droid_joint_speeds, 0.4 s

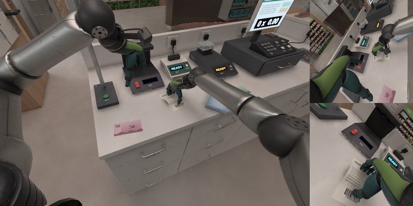R joints 80 -7 -93 41 92 -45 -11, 664 165 934, 0 0 -100, 55 84 0, 66, tips 15 6 124, 21 88 125, 4 87 125, -12 82 122, -27 83 109. L joints 79 64 -52 125 70 -97 55, 474 266 1174, 0 0 -100, -100 -3 0, 96, tips 15 12 123, 21 -106 124, 4 -106 125, -13 -107 122, -28 -104 102. Camera 123 33 1453, 63 29 -72, 41 -91 0

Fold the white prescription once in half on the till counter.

[0.01, 0.00, 0.00, 0.01, 0.00, -0.01, 0.01, 0.49, 0.002, 0.024, 0.000, 0.000, -0.014, 0.000, 0.000, -0.007, 0.000, 0.000, -0.002, 0.000, 0.001, -0.003, -0.001, 0.00, 0.00, 0.00, 0.00, 0.00, 0.00, 0.00, 0.00, 0.000, 0.000, 0.000, 0.000, 0.000, 0.000, 0.000, 0.000, 0.000, 0.000, 0.000, 0.000, 0.000, 0.000, 0.000]
